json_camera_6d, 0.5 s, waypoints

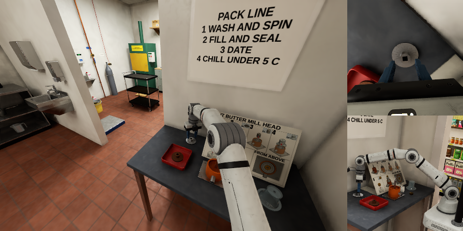R 131 150 840, -1 86 51, 96 -13 23, 46. Base. Camera 609, 0 -86 -51
{"arm": {"position": [0.131, 0.150, 0.840], "rotation": [-0.262, -0.490, 0.831, 0.965, -0.129, 0.229], "gripper": 0.046}, "base": [0.000, 0.000, 0.000]}

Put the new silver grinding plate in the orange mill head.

{"arm": {"position": [0.131, 0.155, 0.845], "rotation": [-0.262, -0.492, 0.830, 0.965, -0.129, 0.228], "gripper": 0.041}, "base": [0.000, 0.000, 0.000]}
